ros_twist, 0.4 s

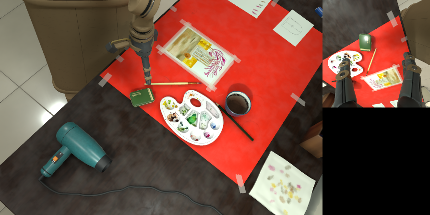R 113 -385 144, 0 -2 -100, -33 94 -2, 106, tips 0 -64 122, 10 63 123, -10 63 123. Camera 38 -822 850, 16 38 -91, 99 -12 12

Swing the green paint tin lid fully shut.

finished: true
